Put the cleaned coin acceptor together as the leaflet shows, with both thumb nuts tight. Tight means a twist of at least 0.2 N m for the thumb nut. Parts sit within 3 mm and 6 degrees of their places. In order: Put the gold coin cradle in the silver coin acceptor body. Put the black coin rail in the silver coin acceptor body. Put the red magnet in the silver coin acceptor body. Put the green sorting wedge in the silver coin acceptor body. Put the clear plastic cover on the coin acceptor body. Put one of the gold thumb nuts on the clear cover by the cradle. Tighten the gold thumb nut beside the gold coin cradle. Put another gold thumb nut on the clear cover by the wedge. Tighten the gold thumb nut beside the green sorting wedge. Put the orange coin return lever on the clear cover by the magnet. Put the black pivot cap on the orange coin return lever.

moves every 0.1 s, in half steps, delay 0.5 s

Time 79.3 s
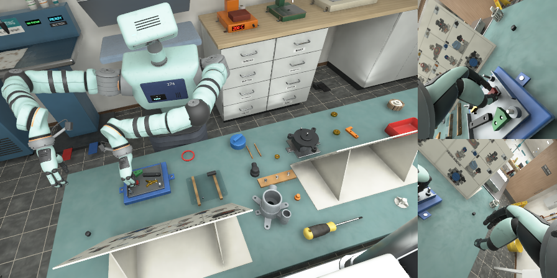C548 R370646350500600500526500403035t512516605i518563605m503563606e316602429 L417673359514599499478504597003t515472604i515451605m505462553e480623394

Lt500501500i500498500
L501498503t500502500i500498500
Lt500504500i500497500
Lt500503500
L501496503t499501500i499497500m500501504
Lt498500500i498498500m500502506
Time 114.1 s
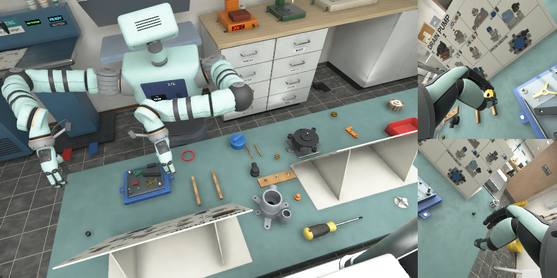C548 R370646350500600500526500403035t512516605i518563605m503563606e316602429 L448655358501600501455500589015t510477604i517451605m503447605e508611394

L504506501
hold
hold
hold
hold
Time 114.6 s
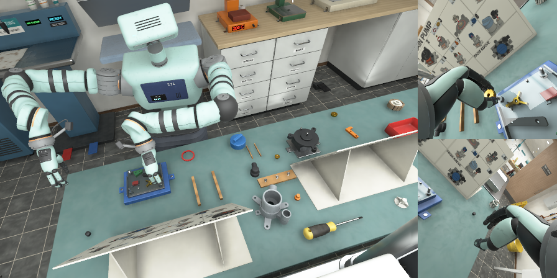C548 R370646350500600500526500403035t512516605i518563605m503563606e316601429 L440665356500600501457499590015t512477604i517451606m503447605e503619392

L503496503
L505496504
L505496504
L505498504
hold
hold
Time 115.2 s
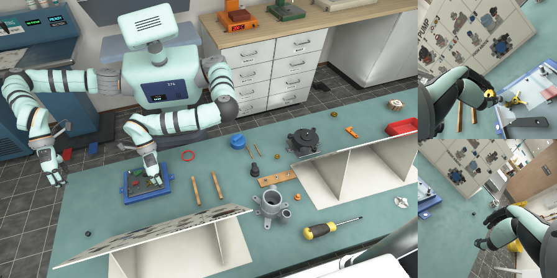C548 R370646350500600500526500403035t512516605i518563605m503563606e316602429 L440665355500600501457499590015t512477604i517451606m503447605e504619392

L497496501494502500500
L493496502487502500500
L495498502491500501500
L499500504
L501502503
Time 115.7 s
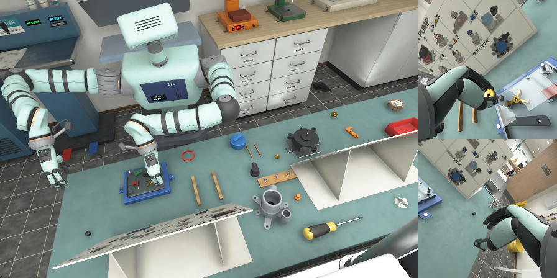C548 R370646350500600500526500403035t512516605i518563605m503563606e316602429 L441666356500600500457500591015t512477604i517451606m503447605e504619392

hold
L501498503
L501500504
Lt502479493i500513495m501509496
L501500503
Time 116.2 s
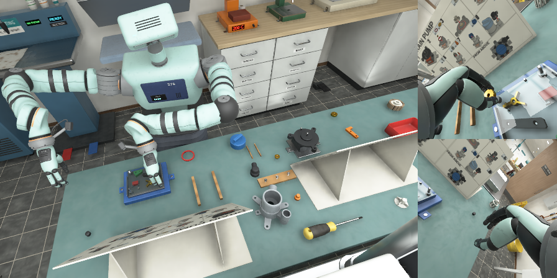C548 R370646350500600500526500403035t512516605i518563605m503563606e316602429 L439666355500600495458505591015t512477604i517451605m503447605e504620392

hold
L501500503
L501500503
hold
hold
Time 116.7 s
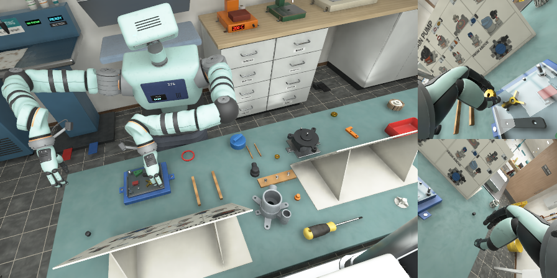C548 R370646350500600500526500403035t512516605i518563605m503563606e316602429 L439667356500600495458504591015t512477604i518452605m503447605e503620392

L503498503498500506500
L505498504497500509500
L505498504497508508500
L501498503499516502500e519530500
L501498503500526500500
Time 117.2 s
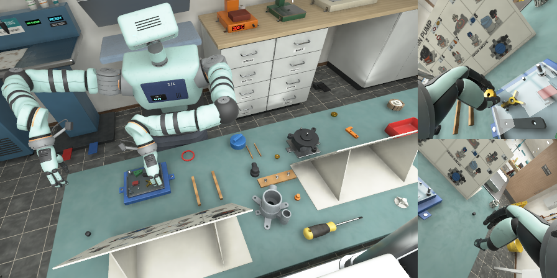C548 R370646350500600500526500403035t512516605i518563605m503563606e316602429 L439668355500600495458504591015t512477604i519452605m503448605e503621392

L501498504500534500500
L501496504500536500500
L501496504499538502500
L501498504499538502500
L501498504500538500500t504478493m501510495
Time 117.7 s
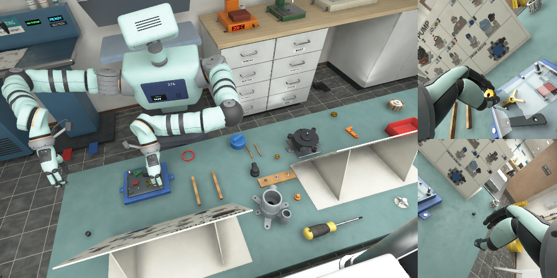C548 R370646350500600500526500403035t512516605i518563605m503563606e316602429 L439668356495600494469504595015t511477604i519452605m503447605e509626393

L501496504500536500500
L501496504500536500500
L501496504499538502500
L501496504499538502500
L501496504500538500500
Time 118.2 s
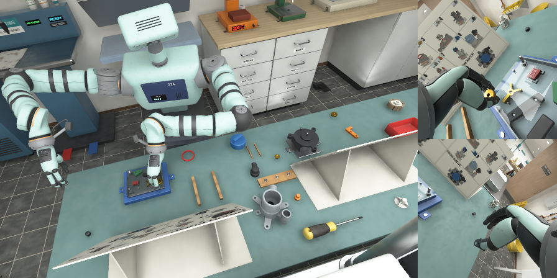C548 R370646350500600500526500403035t512516605i518563605m503563606e316602429 L439668356493600496505504600015t512477604i519452605m503447605e517633394

L502498505502538501500
L502498505502536501500
L502498505500536500500
L502496505499538502500
L502496505499538502500
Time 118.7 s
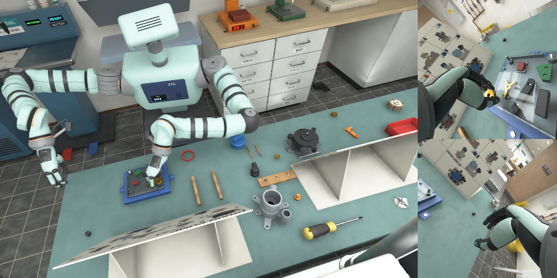C548 R370646350500600500526500403035t512516605i518563605m503563606e316602429 L439668357492600499540504592015t512477604i519452605m503447605e524638397

L502498505500538500500
L502498505500536500500
L502498505500536500500
L502496505500538500500
L502494505500538500500
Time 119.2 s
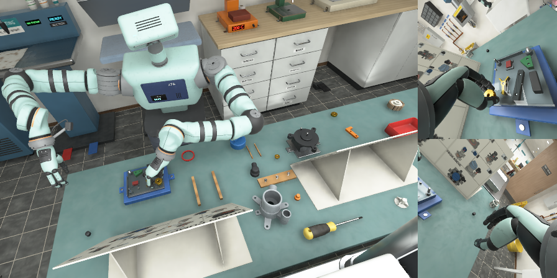C548 R370646350500600500526500403035t512516605i518563605m503563606e316602429 L440668357492600502569504572014t513477604i519452605m503447605e527642399

L502496505500538500500
L502494505500538500500
L502494505500536500500
L502496505499536502500t501480493i498509496m502512495
L504496506497538501500
